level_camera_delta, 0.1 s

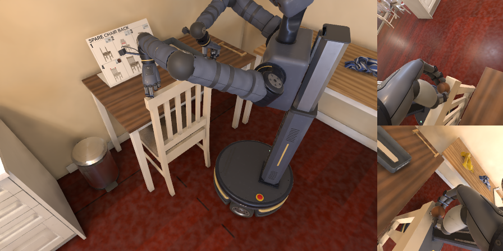R 97 666 1073, 3 100 -10, 69 5 72, 23, tips 15 28 124, 23 66 125, 6 65 125, -10 43 56, -22 41 51. L -193 665 824, -3 98 19, -15 -20 97, 22, tips 15 -27 124, 23 -63 125, 6 -65 125, -10 -43 56, -22 -42 51. Base. Camera 1641, -2 74 67, 100 2 0

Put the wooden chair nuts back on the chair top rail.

R499500501500500500485t502516495i499492498m500494497r500499500l501499501 L500500500500500500485t504483495i499508497m500510496r500500500l501501500 B500500500
